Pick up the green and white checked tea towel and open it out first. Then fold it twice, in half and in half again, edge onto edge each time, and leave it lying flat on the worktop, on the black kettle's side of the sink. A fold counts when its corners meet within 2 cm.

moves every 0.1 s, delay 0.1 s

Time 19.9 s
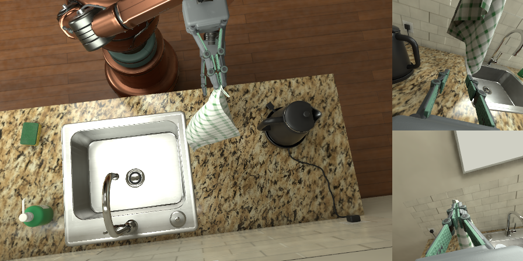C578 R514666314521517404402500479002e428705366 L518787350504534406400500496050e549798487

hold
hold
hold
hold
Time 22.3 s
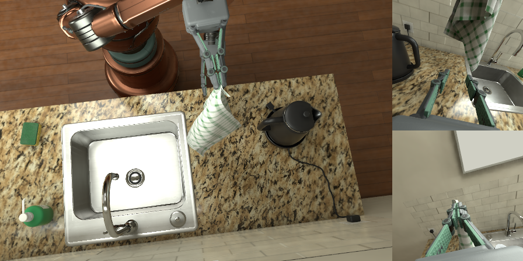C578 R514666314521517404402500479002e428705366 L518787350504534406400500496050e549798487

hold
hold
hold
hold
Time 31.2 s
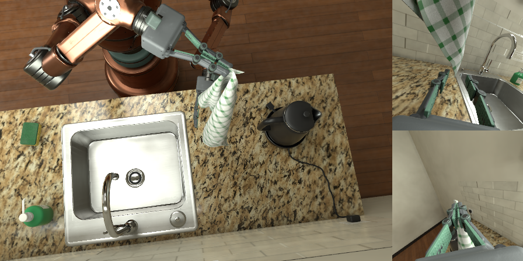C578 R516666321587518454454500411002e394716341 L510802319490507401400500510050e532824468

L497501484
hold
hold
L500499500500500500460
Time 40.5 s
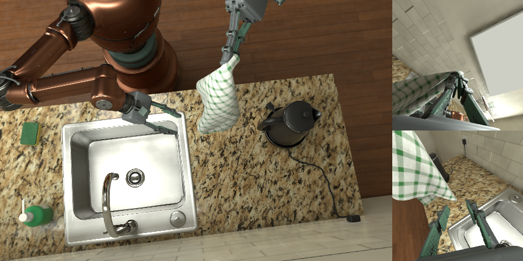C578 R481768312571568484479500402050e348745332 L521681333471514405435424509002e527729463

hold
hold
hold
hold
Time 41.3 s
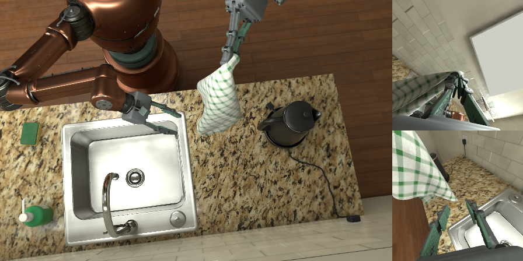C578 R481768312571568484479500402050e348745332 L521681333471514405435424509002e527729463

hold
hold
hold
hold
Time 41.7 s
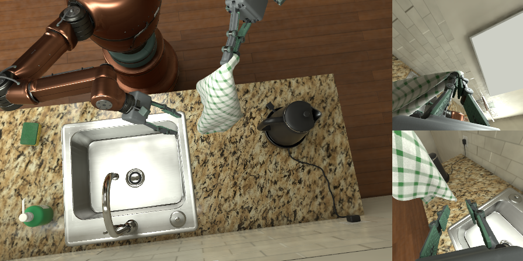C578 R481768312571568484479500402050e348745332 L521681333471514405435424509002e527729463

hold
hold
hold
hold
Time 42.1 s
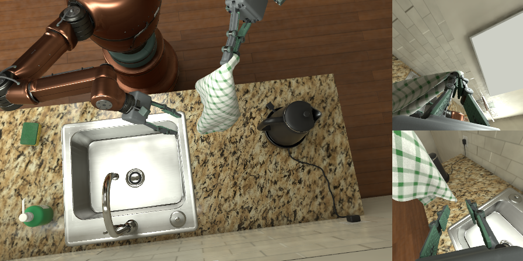C578 R481768312571568484479500402050e348745332 L521681333471514405435424509002e527729463

hold
hold
hold
hold
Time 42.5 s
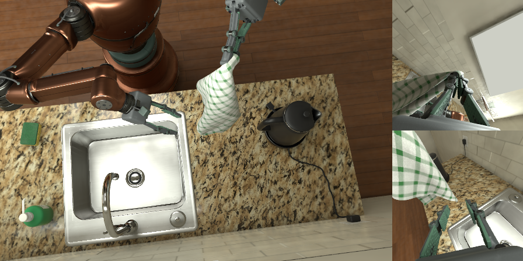C578 R481768312571568484479500402050e348745332 L521681333471514405435424509002e527729463

hold
hold
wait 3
R500500501500500499505 L500499500
R500500501501501499500 L501500499500498501500
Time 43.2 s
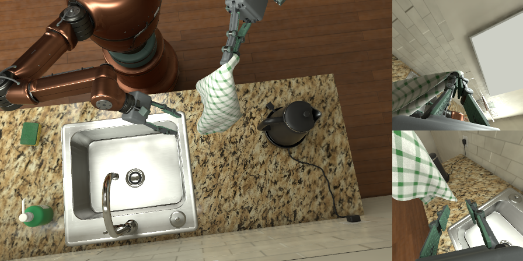C578 R481768312571568484479500402050e348745332 L521681333471514405435424509002e527729463

R500501502 L501500497499495501500
R500501504500502499500 L501500495499492501500
R501501506500502499500 L502500494499488501500
R501502507499503498500 L503500492499486501500
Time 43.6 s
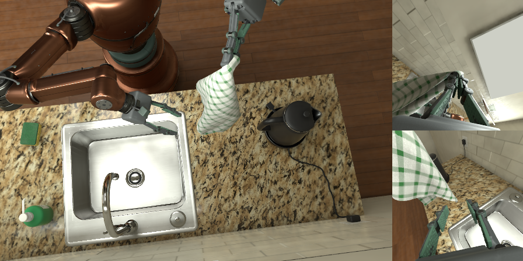C578 R482769313572568484478501402055e347745332 L522681332475513404435424506002e527729464

R501503507499503498500 L503500491498483500500e499487512
R501503508499504497500 L503501489498482500500
R501504508 L503501488498480500500
R501503509499504497500 L503501487498479500500
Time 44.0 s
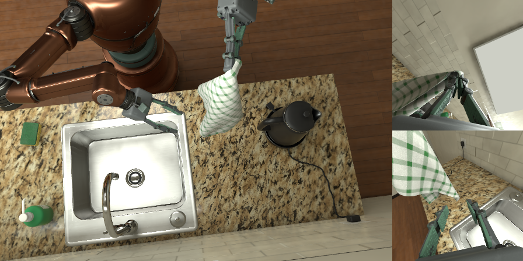C578 R482770315573566481474500403055e346746332 L523681329492512401435424496002e527726467

R501504509499504497500 L503501486498478500500
R501504510499504497500 L504501485498477500500
R502504510499504497500 L503501485497477500500
R502504510499504498500 L504500485497477500500e476492477
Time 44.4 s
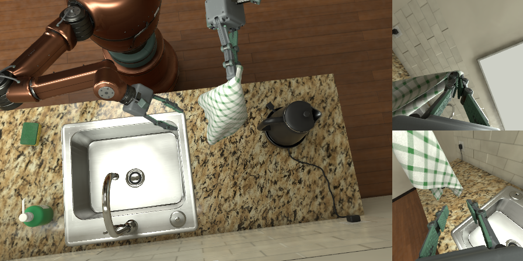C578 R482771318574563477470500405055e345746333 L524682324516511402438424482002e523722465

R502504509499504498500 L504500485497478499500
R501504510500504498500 L504500486498479499500
R501503509500503497500 L504500487498480499500
R501503508500503497500 L504500488498482499500
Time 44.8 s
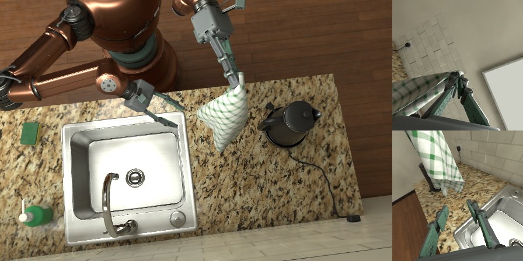C578 R483772321574561473466500406055e345746333 L526682319539508408443423469002e515720457

R501502506499502498500 L503500490498484499500
R501502506499502499500 L502500492499487499500
R501501505 L502500495499490500500
R501501504500501499500 L501499497499493500500
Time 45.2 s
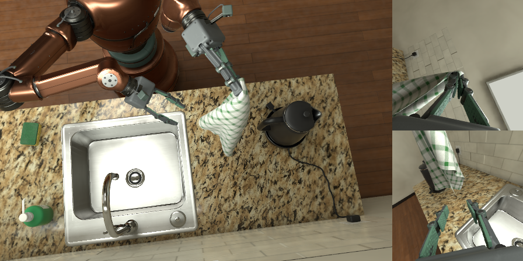C578 R483773323575559471463501407055e345747332 L527682316554506416449423461002e505720448

hold
hold
hold
hold
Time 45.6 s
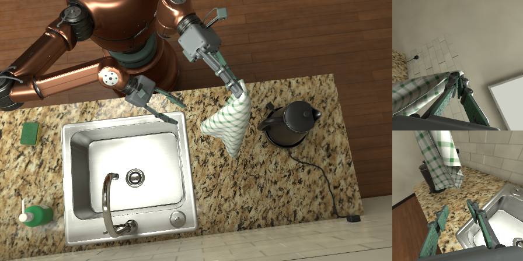C578 R483774324575559470462501407055e345747332 L527682314561505421452423458002e502720445

hold
hold
hold
hold
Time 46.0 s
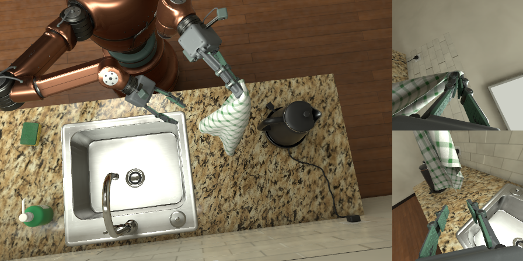C578 R483774324575559470462501407055e345747332 L527682314561505421452423458002e502720445

hold
hold
hold
hold
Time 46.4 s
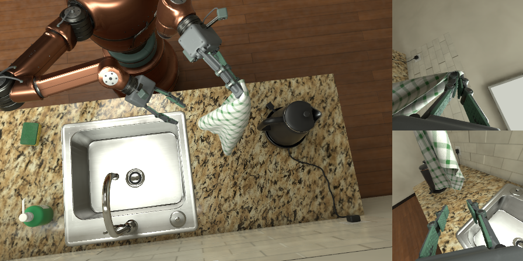C578 R483774324575559470462501407055e345747332 L527682314561505421452423458002e502720445

hold
hold
hold
hold
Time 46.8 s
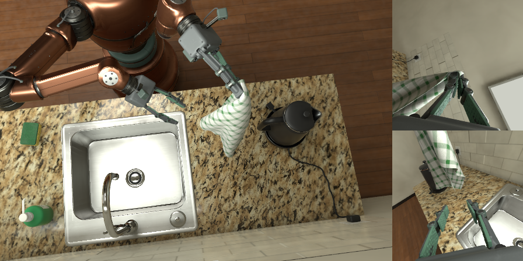C578 R483774324575559470462501407055e345747332 L527682314561505421452423458002e502720445

hold
hold
hold
hold
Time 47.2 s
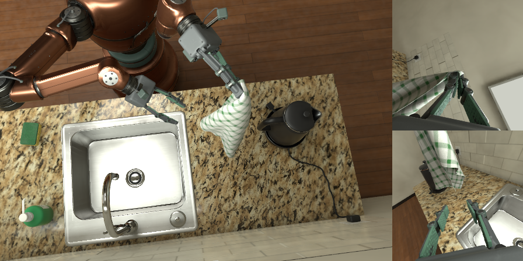C578 R483774324575559470462501407055e345747332 L527682314561505421452423458002e502720445

hold
hold
hold
hold
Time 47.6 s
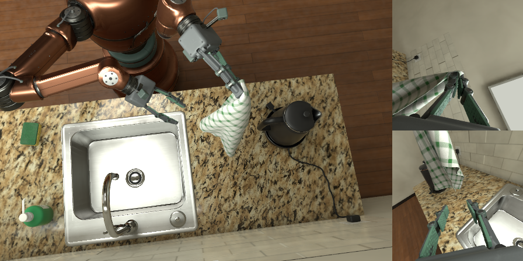C578 R483774324575559470462501407055e345747332 L527682314561505421452423458002e502720445

hold
hold
hold
hold
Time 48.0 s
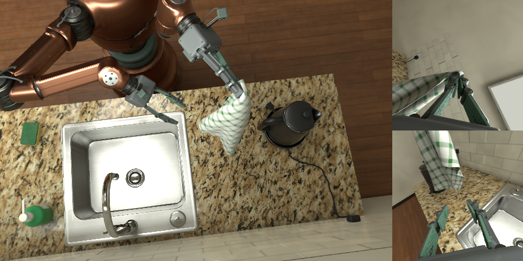C578 R483774324575559470462501407055e345747332 L527682314561505421452423458002e502720445

hold
hold
hold
hold
hold
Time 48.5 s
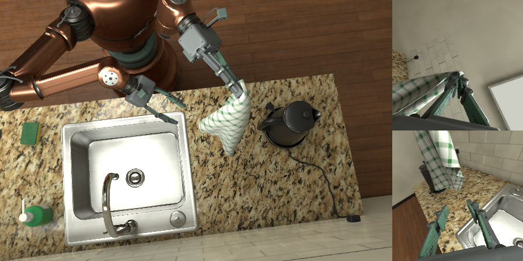C578 R483774324575559470462501407055e345747332 L527682314561505421452423458002e502720445

hold
hold
hold
hold
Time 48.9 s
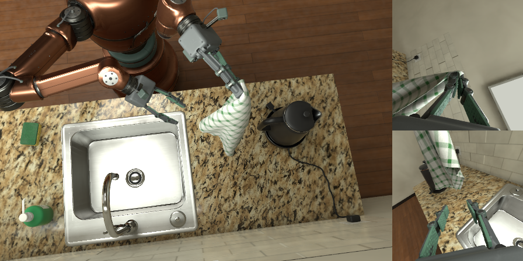C578 R483774324575559470462501407055e345747332 L527682314561505421452423458002e502720445

hold
hold
hold
hold
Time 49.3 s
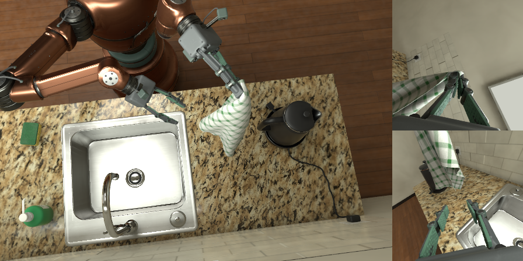C578 R483774324575559470462501407055e345747332 L527682314561505421452423458002e502720445

hold
hold
hold
hold
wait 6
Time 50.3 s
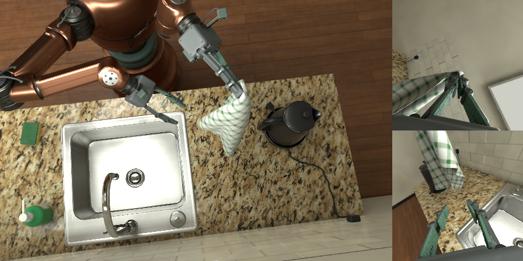C578 R483774324575559470462501407055e345747332 L527682314561505421452423458002e502720445

hold
hold
hold
hold
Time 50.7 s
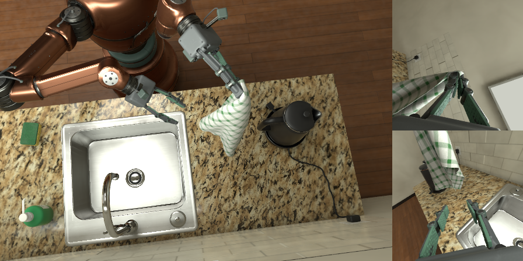C578 R483774324575559470462501407055e345747332 L527682314561505421452423458002e502720445

hold
hold
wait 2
R519503492498493501500
R537507483496485501500
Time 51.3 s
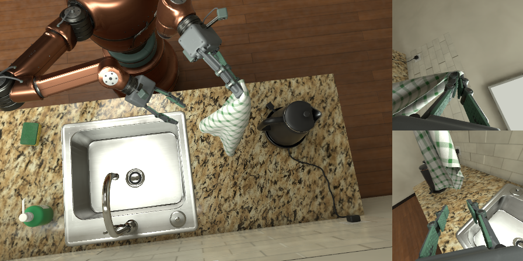C578 R483774324575559470462501407055e345747332 L527682314561505421452423458002e502720445

R551511477494479502500e537498484
R552512476494477502500e539498485
R545511481495483501500e537499487
R537511487e533501489
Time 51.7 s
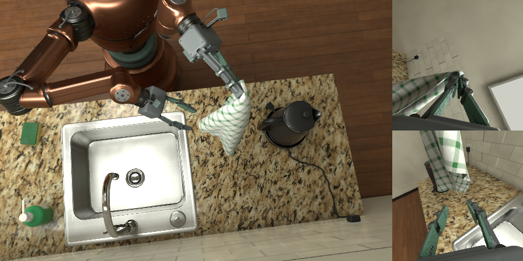C578 R497777318578559482480496402055e355746328 L527682314561505421452423458002e502720445

R530512492e528502491
R525514494
R522514495
R519514497500500499460
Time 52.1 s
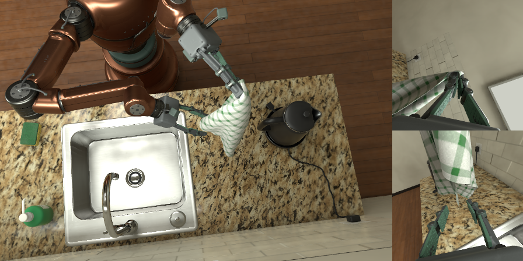C578 R508781314580559487489493401055e365747325 L527682314561505421452423458002e502720445

R514509498500500499460
R507505499500500500460
R502502500499500500460
R500500501499500500460
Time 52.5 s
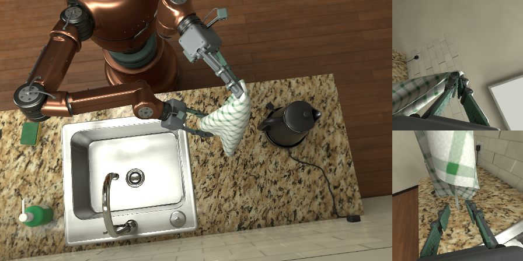C578 R513784313580559487489493401043e370748324 L527682314561505421452423458002e502720445

R500500501500500500466
hold
hold
hold
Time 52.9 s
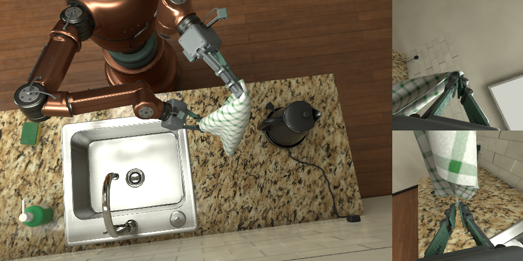C578 R513785313580559487489493401007e370748323 L527682314561505421452423458002e502720445

hold
hold
hold
hold
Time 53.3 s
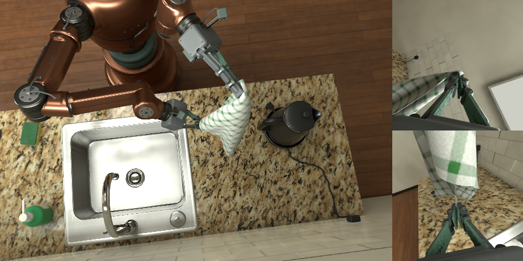C578 R513785313580559487489493401002e371748323 L527682314561505421452423458002e502720445

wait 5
R483485507493496499500 L506502506499504503500
R466471515485492499500 L512503512498509506500e530501523
R451458521479489498500 L518505518497513508500
R447455524478487498500 L518503521496515509500
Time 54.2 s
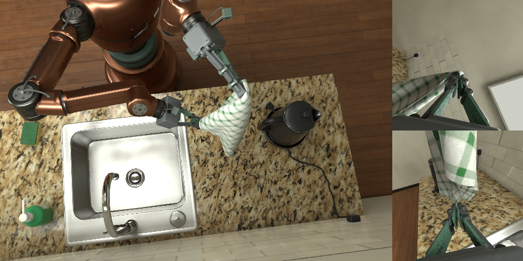C578 R507780315581557485493484401002e366747325 L529683316556506418452421462002e505720447

R450454520478487498500 L517506521496515509500
R454453514477487499500 L515509519496515510500
R463449504476487500500 L511513521498513511500
R471444496473487501500 L509516524500512512500
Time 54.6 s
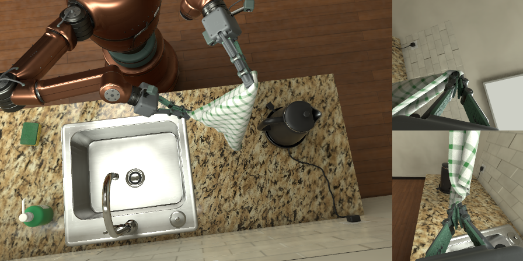C578 R493767320584551484504463407002e348746331 L534685321543507410455415472002e519723458

R480441487472488501500 L505519527502511512500e528510533
R485439479471489501500 L503523526502511513500e526509534
R489439475472489501500 L501525526503511513500
R490436474471489501500 L500525527503511514500
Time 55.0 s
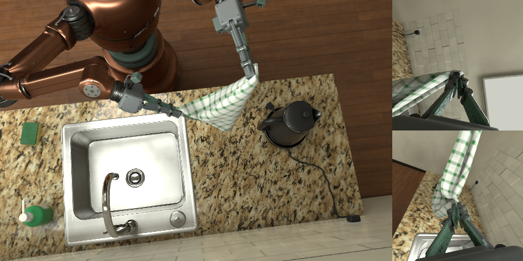C578 R484746316587545480517434427002e342745335 L536692330528513405464409477002e529727469

R490437474471489501500 L500524528503511513500
R490437474471489500500 L500525527503511513500
R493439475471489500500e510490499 L499528525503510513500
R497440477471489500500 L496531521503510514500
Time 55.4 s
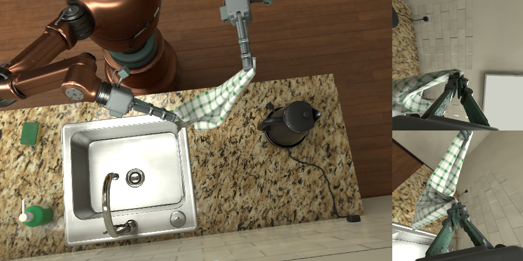C578 R481726307589539478526415453002e344744334 L536700339514518403475405479002e537732480

R505443481470488500500 L493538516504507514500
R512445485469487500500 L490545511505504514500e513519514
R520449489469486499500 L486552505506502515500e511518511
R525451491469486499500 L484556501506501515500e510520505
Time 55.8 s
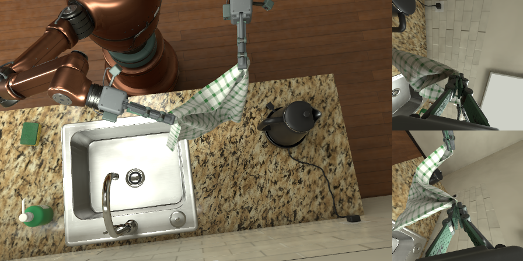C578 R483707301593532480530405488002e350739333 L534713344504523403489403476002e542738487

R528452493469486499500 L482559499507501515500e509521502
R529453494469486499500 L482560498507501515500e509523501
R529455495469486499500 L483558498507501515500
R528458497469486498500 L484552499506501514540
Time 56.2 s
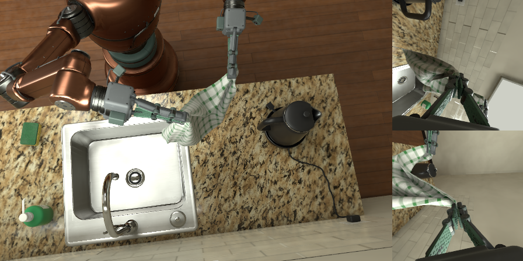C578 R492692299596525486528407525002e362734331 L528732344498530405505405470002e545745488

R527464501472487498500 L486543501505500510540
R527471505476488498500 L489535502504500505540
R525479509478489498500 L492526504503500502540
R523484511480489498500 L494521507502501499533
